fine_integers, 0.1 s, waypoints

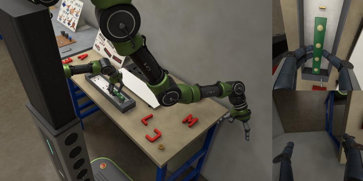R 532 -554 102, 0 0 -100, 7 100 0, 126, tips 0 -75 146, 12 74 147, -12 74 147. L 341 131 57, -5 0 -100, 99 -10 -5, 19, tips 0 18 144, 12 -18 146, -12 -17 146. Base. Camera -328 -704 961, 55 54 -64, 70 -71 0
53170,-55399,10210,-1036,-31378,-23,12610,0,-7489,14557,1151,7368,14672,-1152,7368,14672,34089,13145,5689,-23065,-20834,587,1874,0,1831,14426,1152,-1764,14581,-1151,-1742,14578,0,0,0

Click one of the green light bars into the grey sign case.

53156,-55411,10218,-1205,-31414,-38,12610,0,-7483,14560,1152,7360,14675,-1151,7360,14675,34113,13106,5446,-23067,-20843,540,411,0,501,13911,1151,-712,14242,-1152,-549,14179,2,1,1
